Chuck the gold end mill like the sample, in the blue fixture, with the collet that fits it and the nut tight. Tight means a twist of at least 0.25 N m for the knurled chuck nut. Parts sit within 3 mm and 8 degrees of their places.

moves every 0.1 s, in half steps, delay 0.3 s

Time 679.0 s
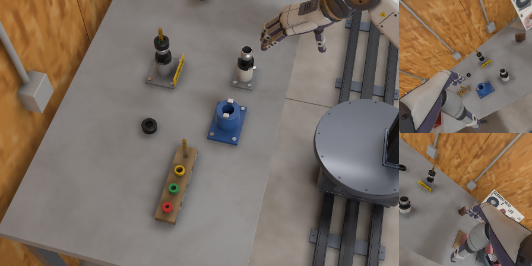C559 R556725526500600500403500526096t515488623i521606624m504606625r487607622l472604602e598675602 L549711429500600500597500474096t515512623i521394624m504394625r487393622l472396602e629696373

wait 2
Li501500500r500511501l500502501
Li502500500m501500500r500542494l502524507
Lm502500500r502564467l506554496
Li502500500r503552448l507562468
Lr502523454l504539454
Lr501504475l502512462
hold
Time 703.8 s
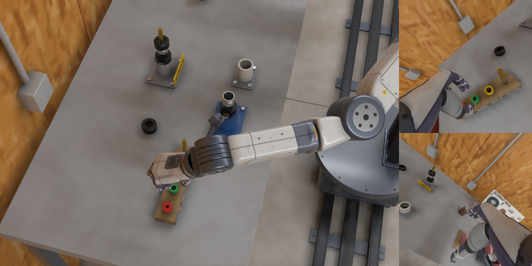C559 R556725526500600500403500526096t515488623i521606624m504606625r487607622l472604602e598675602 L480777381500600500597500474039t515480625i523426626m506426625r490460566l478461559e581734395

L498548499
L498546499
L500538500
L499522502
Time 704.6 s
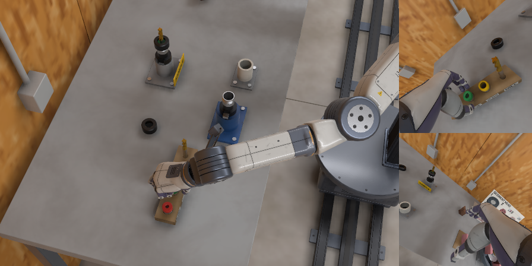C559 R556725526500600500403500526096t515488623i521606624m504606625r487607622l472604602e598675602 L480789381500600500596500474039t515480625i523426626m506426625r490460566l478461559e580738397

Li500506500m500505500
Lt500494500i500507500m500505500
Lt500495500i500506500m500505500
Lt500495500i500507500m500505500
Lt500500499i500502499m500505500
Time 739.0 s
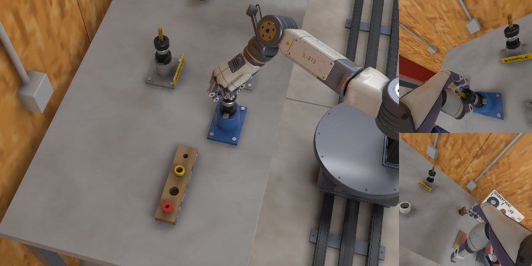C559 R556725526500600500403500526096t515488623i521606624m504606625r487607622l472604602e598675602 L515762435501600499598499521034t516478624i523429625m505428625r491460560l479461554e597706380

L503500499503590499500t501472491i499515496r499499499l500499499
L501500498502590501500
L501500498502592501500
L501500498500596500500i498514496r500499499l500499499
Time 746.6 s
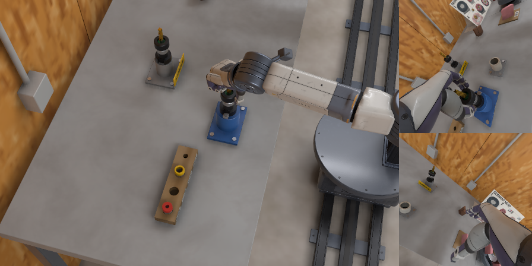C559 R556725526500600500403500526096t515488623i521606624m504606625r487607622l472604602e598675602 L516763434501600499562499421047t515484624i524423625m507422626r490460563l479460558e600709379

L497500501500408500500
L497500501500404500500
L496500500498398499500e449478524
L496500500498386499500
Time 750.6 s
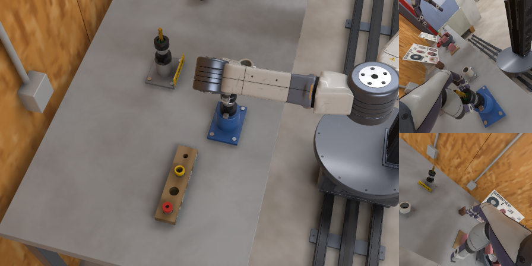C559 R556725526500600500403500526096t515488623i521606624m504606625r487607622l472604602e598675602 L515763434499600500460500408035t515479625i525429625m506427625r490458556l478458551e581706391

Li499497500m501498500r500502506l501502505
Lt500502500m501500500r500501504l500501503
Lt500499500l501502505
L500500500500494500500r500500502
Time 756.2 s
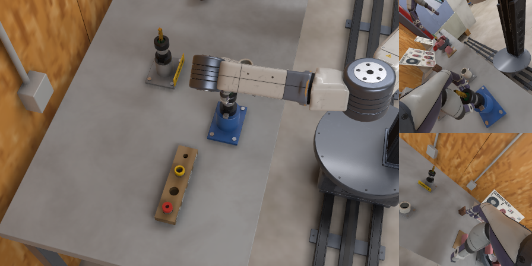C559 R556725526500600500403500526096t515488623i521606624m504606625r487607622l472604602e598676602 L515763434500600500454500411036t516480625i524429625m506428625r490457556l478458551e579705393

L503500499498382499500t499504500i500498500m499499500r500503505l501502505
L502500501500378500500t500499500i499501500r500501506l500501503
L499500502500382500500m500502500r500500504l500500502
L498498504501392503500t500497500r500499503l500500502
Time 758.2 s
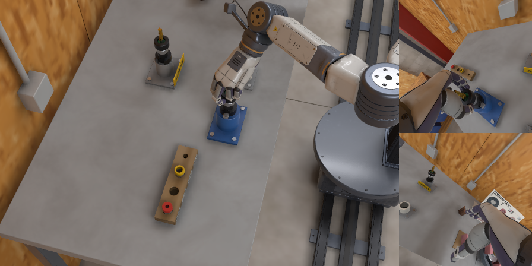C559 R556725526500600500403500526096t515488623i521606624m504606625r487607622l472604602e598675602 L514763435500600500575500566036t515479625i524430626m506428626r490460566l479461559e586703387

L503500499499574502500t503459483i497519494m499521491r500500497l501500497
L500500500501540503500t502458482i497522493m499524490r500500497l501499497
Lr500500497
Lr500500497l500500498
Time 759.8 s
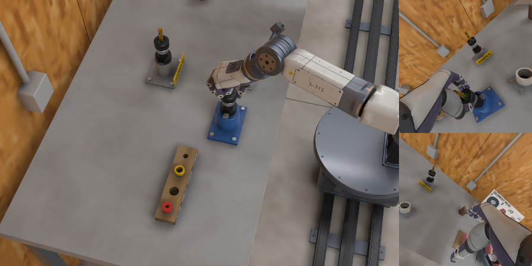C559 R556725526500600500403500526096t515488623i521606624m504606625r487607622l472604602e598675602 L515763435500600500593499463033t516477624i523430625m505428626r490458556l478458551e604710377

L498500499500564500500e476488512
L498500499500566500500
L498500499500566500500
L498500499502566501500e461486521
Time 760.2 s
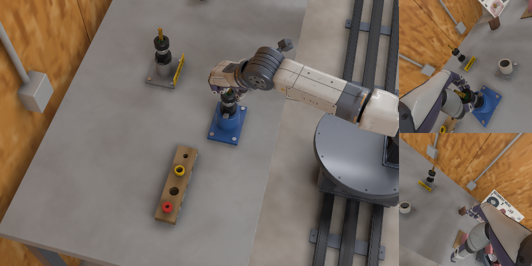C559 R557725526500600500403500526096t515488623i521606624m504606625r487607622l472604602e598675602 L516763435500600500570500428033t516477624i524430625m505428625r490457556l478458551e603710377

L498500499502566501500t500458482
L500500500500566500500
L499500502500564500500
L500500500500490500500
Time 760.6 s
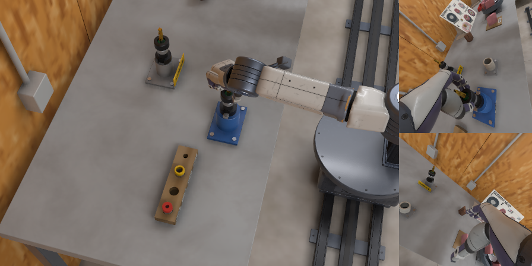C559 R556725526500600500403500526096t515488623i521606624m504606625r487607622l472604602e597675602 L516763434500600500535500406032t517476624i524430625m505428625r490457556l478458551e597708380

hold
Lt496458481
hold
hold
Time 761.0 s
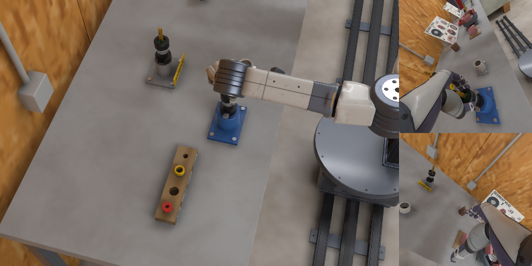C559 R556725526500600500403500526096t515488623i521606624m504606625r487607622l472604602e597675602 L516763434500600500519499402032t518476624i525431625m505429625r490457556l478458551e591707384

L496500500500524500500
L496500498500548500500t501459482i496519494
L496500500500564500500
L497502501500500500500t498460483
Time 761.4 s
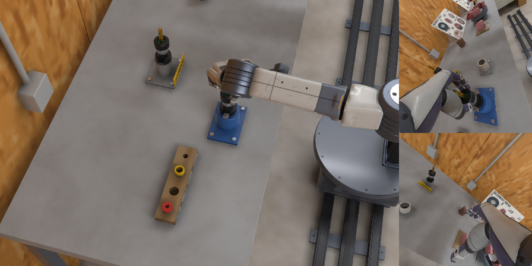C559 R556725526500600500403500526096t515488623i521606624m504606625r487607622l472604602e597675602 L516763434500600500524500403032t515476624i525431625m505428626r490457556l478458551e594707382

hold
Lt493459482i497521494m502522491
hold
hold
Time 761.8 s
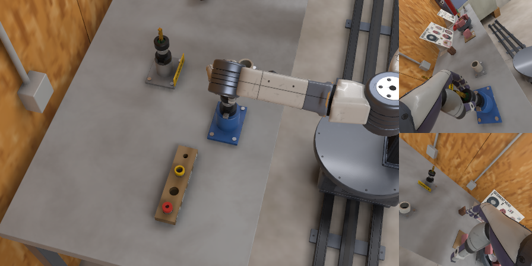C559 R556725526500600500403500526096t515488623i521606624m504606625r487607622l472604602e598675602 L515763434500600500508500400032t519476624i524430625m504429625r490457556l478458551e589707385

Lt496460483i497520493m500523490
L498502499500508500500
L498502499500516500500t496462484i497519494m500522491
L496502498500522500500
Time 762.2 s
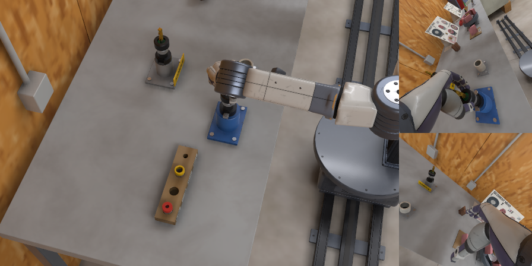C559 R557725526500600500403500526096t515488623i521606624m504606625r487607622l472604602e597675602 L516763434500600500512500401032t516477624i524431625m506428626r490457556l478458551e591708383

L496500500500522500500
L498502499500516500500t495459482m499523490
L498502499
Lt494458481i497520493
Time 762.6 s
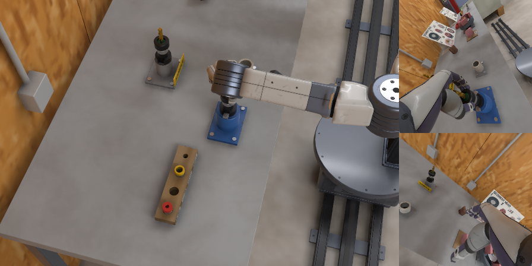C559 R557725526500600500403500526096t515488623i521606624m504606625r487607622l472604602e597675602 L516763434500600500504500400032t518477624i524431625m507428626r490457556l478458551e590707384

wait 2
L496502500500508500500
L496502500500512500500
L496502500500514500500
L496502500500512500500t493458481m500523490
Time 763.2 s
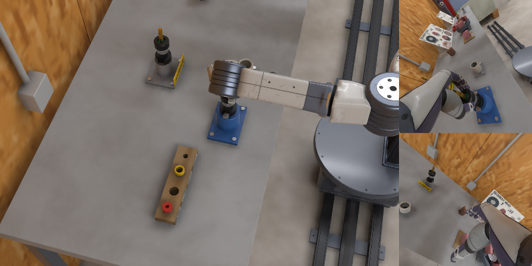C559 R557725526500600500403500526096t515488623i521606624m504606625r487607622l472604602e597675602 L516763434500600500500500400032t518477624i523431625m505428626r490457556l478458551e588707385

hold
hold
Lt492458481
hold
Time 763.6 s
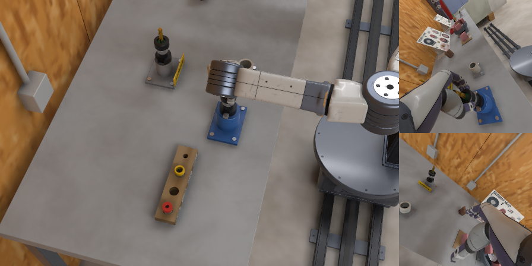C559 R557725526500600500403500526096t515488623i521606624m504606625r487607622l472604602e597675602 L516763434500600500494500400032t518476624i523431625m505428625r490457556l478458551e587707386

hold
L498502499500500500500
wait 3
L496502500500504500500t496461484i499518494
L496502500499506502500t495482495i500508498m501510497
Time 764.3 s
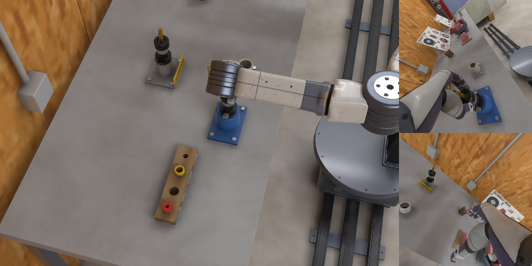C559 R557725526500600500403500526096t515488623i521606624m504606625r487607622l472604602e597675602 L516763434500600500495500400032t517476624i523431625m505428625r490457556l478458551e587707386

Lt500501500i500499500m500499500
L496500500t499503500i499497500m500497500
L496492500t498504500i499496500m500496500
L497480501t497512500i499489500m500489500r500501502l500501502
L500462500t497511500i500488500m501492500r500502506l500501503
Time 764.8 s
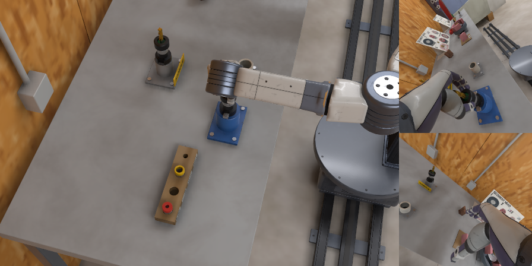C559 R557725526500600500403500526096t515488623i521606624m504606625r487607622l472604602e597675602 L516763434500600500493500400034t519477624i524430625m505428626r490457556l478458551e587707386

L502448501500500500500t498506500i500493500m501497500r500502504l501503504
L502432496500488500500t499500500i501500500m501501500r500503504l501501505
L501420492501474498500r500502504
L504412480501464498500t499498500m501501500l500500503
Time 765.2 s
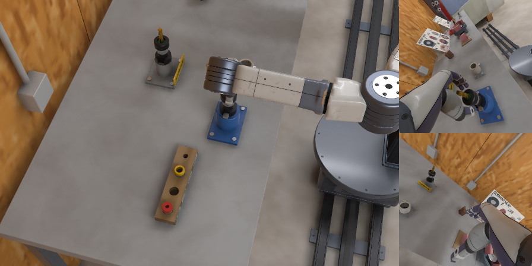C559 R556725526500600500403500526096t515488623i521606624m504606625r487607622l472604602e597675602 L515760434499600500492500400054t517487624i523419625m505418626r490458558l478459553e587707386

L507414468500460500500i500501500
L512424451500460500500r500500502l500500502
L513434438500460500500
L516452424501462498500
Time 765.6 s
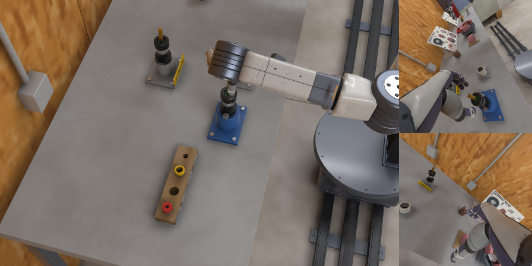C559 R556725526500600500403500526096t515488623i521606624m504606625r487607622l472604602e597675602 L515745432500600500506500400053t516488624i524419625m506419626r490461563l479461558e590705384

L516466416500462500500r500499501
L516482409498462499500
L517492412498462499500
L517500418500464500500
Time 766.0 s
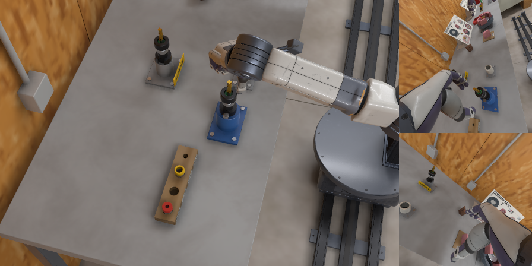C559 R556725526500600500403500526096t515488623i521606624m504606625r487607622l472604602e597675602 L518732421500600500532500405052t515487624i524419625m506420626r490461565l478461559e598705380

L515506428500468500500
L510508444500476500500
L506508459498484499500
L502506479498492499500
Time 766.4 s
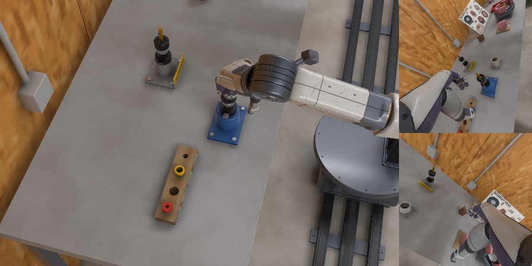C559 R556725526500600500403500526096t515488623i521606624m504606625r487607622l472604602e597675602 L521730405500600500555500416052t515487624i524419625m506420626r490460566l478461560e607709376

L501502492
hold
L500500500500500500500
hold
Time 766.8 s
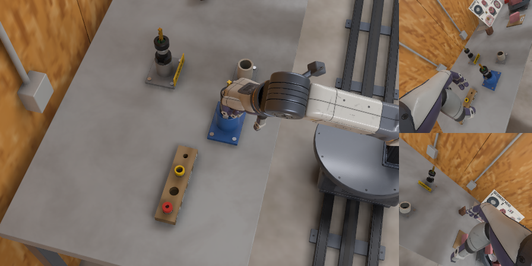C559 R556725526500600500403500526096t515488623i521606624m504606625r487607622l472604602e597675602 L522731396500600500565500424052t515487624i524419625m506420626r490460566l478461560e611710374

hold
hold
hold
hold
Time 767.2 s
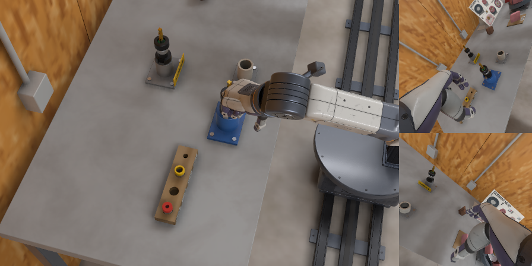C559 R556725526500600500403500526096t515488623i521606624m504606625r487607622l472604602e597675602 L522732396500600500565500424052t515487624i524419625m506420626r490460566l478461560e611710374

hold
hold
hold
hold
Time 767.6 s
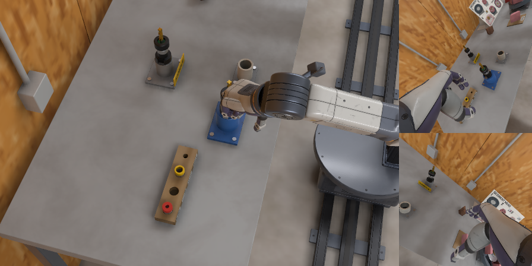C559 R556725526500600500403500526096t515488623i521606624m504606625r487607622l472604602e597675602 L522732396500600500565500424052t515487624i524419625m506420626r490460566l478461560e611710374

done
